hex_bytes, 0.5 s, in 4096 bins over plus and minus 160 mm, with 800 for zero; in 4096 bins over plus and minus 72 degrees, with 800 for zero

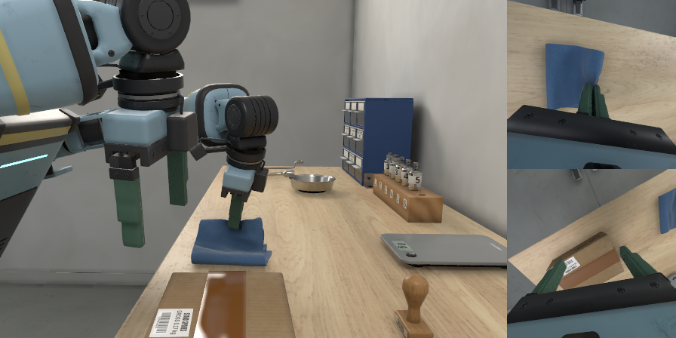R -105 124 501, 1 98 18, 26 -17 95, 100. L -34 222 848, -15 95 29, 18 -26 95, 3. Camera 286, 0 15 99, 100 -1 0

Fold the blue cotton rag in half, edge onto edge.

8007FF8008008008001657DB76C91787673A80EF5E
